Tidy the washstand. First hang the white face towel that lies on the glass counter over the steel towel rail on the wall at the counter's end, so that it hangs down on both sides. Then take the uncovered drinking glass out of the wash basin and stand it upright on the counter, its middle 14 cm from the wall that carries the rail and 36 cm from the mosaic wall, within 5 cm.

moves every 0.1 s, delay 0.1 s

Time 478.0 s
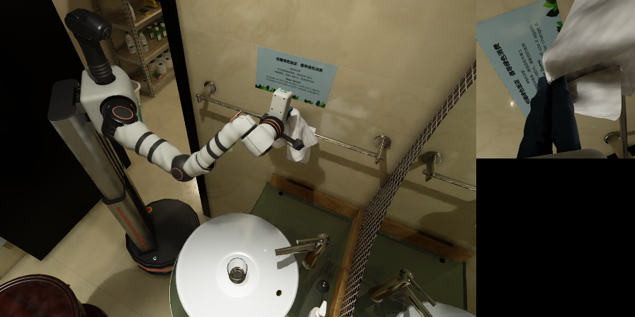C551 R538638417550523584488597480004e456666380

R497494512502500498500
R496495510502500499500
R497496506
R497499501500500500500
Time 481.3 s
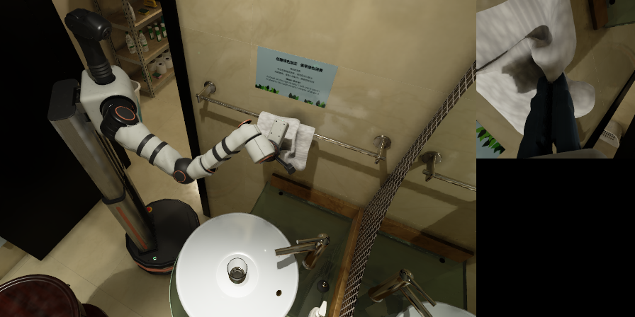C551 R534680408535573558462568437005e455675385

R500510507493501504500
R500508507493501504500
R500508507493500504500
R501507508494500503500
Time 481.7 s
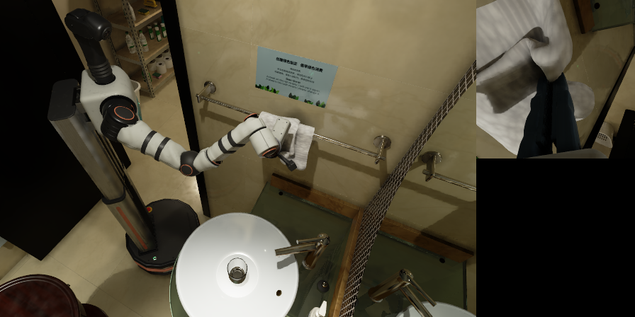C551 R534685411531581550458559431005e459675393

R501506508495500503500
R501506508495500503500
R502506507495500503500
R502505507495500502500
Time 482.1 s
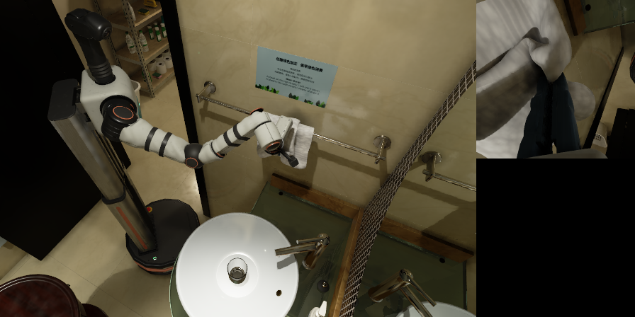C551 R536688414526585545455552427005e462673400

R500503505
hold
hold
hold
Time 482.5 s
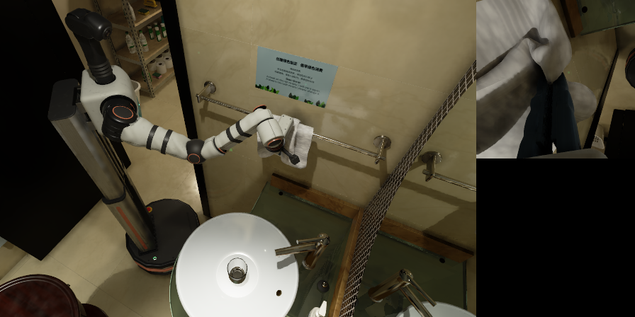C551 R536689415526587543455550426005e462673402

hold
hold
hold
hold
hold
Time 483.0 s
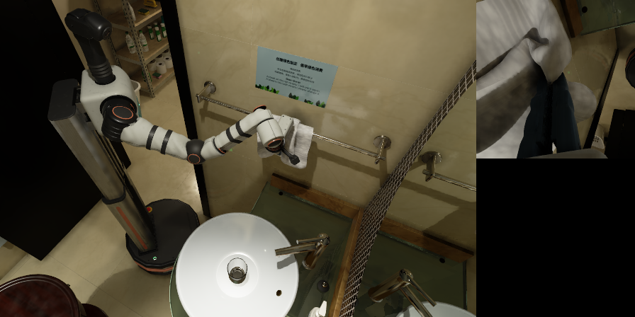C551 R536689415526587543455550426005e462673402

R496494498502500499500
R495489495505500497500
R494486492508500495500
R493483491510500494500
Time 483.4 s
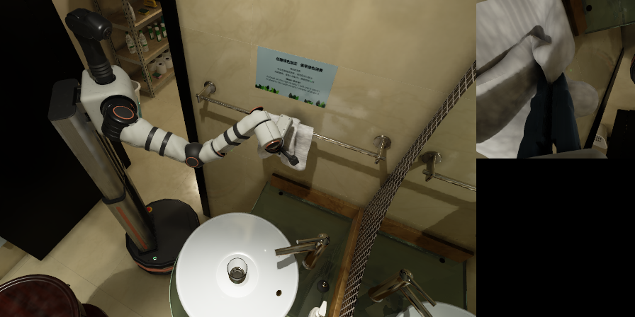C551 R535685413530582548458557430004e460674396

R493481492510500494500
R494480494511500494500
R495477497511499494500
R495473499511499494500
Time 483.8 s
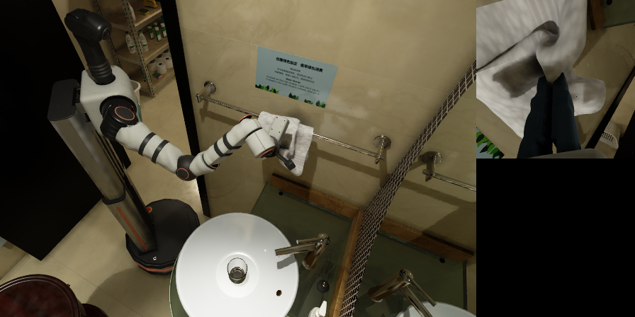C551 R533676410537571560464571439004e455675384

R496470500512500494500
R497469500512500493500
R498469501511500493500
R499469503511500493500
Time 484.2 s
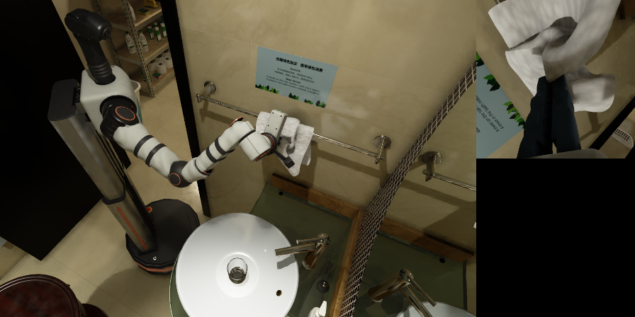C551 R532663409543556571471583452004e452671377

R500469506511500493500
R501468510510500494500
R501468512510500494500
R502469513510500494500
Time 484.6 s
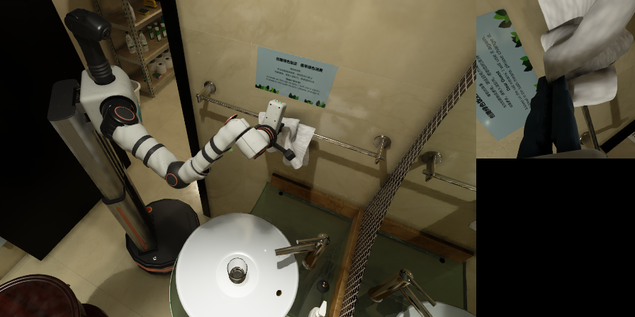C551 R533650413547541578479591465004e452669375

R502473514508500495500
R502478514507500495500
R503481514506500496500
R503482513506500496500
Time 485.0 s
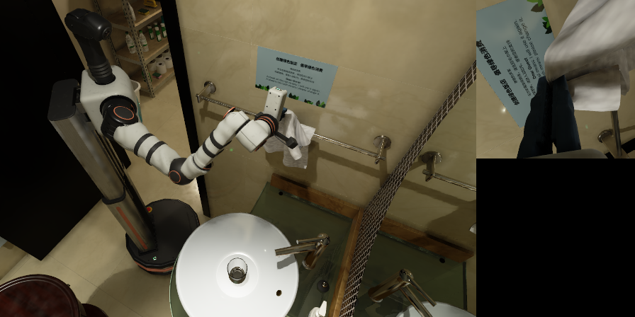C551 R535640418549529582485596475004e455668379

R502485514506500496500
R502487512505500497500
R500492508
R498498502
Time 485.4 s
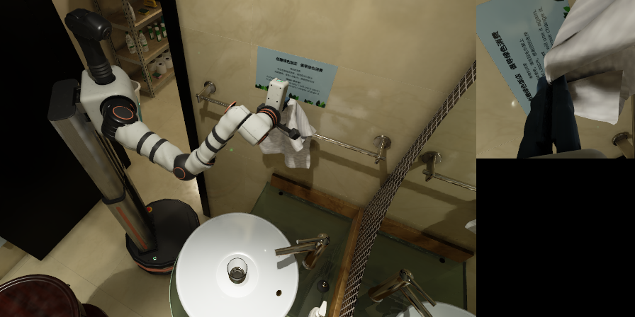C551 R536635423550522584488597481004e457668382

R497505496498500501500
R496512491495500502500
R494519488493500504500
R493524487492500505500
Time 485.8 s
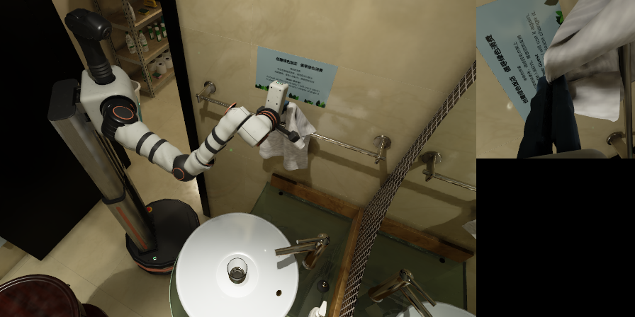C551 R535640419549529582485596475004e455668380

R493526487490500506500
R493527488490500506500
R494528490489500506500
R494528491489500506500
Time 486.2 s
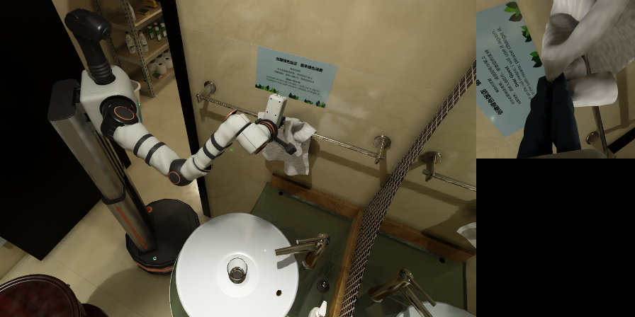C551 R533652414546545577477589462004e453670377

R494527493489500507500
R495525494489500507500
R497523497489500506500
R498521500490500506500
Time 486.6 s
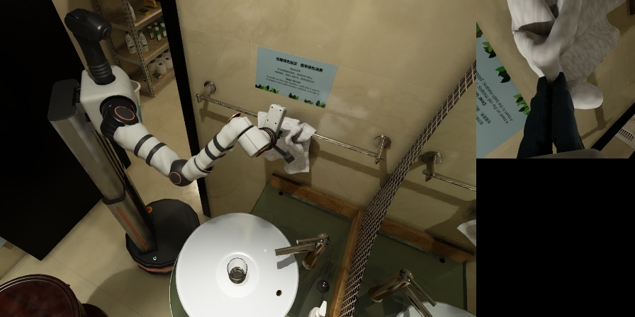C551 R532664411541560568469580448004e454671380

R499519501490500506500
R500518501490500505500
R501516502491500505500
R501513502493500504500
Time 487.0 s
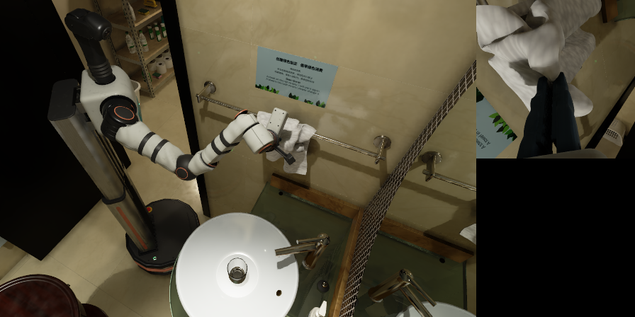C551 R533672411535572560463569438005e457672387

R499507502
R498502501
hold
hold
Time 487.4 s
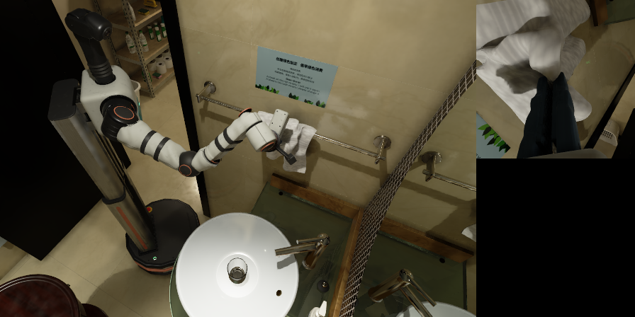C551 R533674412534574557462567436005e458673389

hold
hold
hold
hold
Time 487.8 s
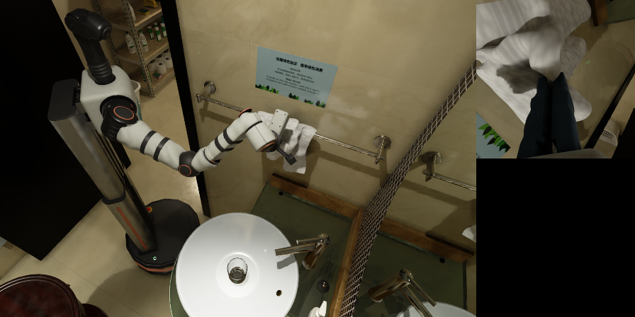C551 R533674412534574558462567436005e458673389

hold
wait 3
R499504501497501502500
R500509503495501503500
R500511504494500503500
